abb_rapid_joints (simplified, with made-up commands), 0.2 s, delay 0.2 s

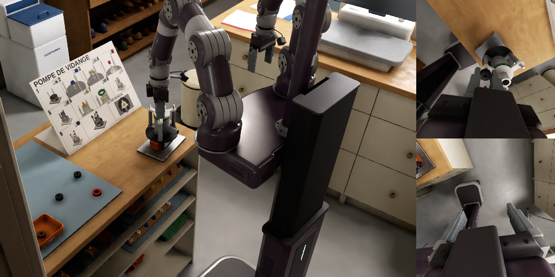R joints 28 -9 33 123 0 33 -28, 278 -307 310, 0 0 -100, 0 -100 0, 94. L joints -18 27 33 94 0 26 72, 420 71 195, 0 0 -100, 81 -59 0, 25. Torso joints 893. Base. Camera -576 998 1159, 50 -61 -62, -74 -67 6
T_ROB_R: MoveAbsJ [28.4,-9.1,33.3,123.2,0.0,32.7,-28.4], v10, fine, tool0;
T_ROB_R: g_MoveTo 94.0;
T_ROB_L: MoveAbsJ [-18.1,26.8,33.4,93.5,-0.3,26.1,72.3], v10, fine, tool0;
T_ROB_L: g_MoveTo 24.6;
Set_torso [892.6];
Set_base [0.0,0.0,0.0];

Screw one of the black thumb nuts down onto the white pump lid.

T_ROB_L: MoveAbsJ [-18.0,27.2,33.5,93.3,-0.3,25.9,72.3], v10, fine, tool0;
T_ROB_L: g_MoveTo 0.0;
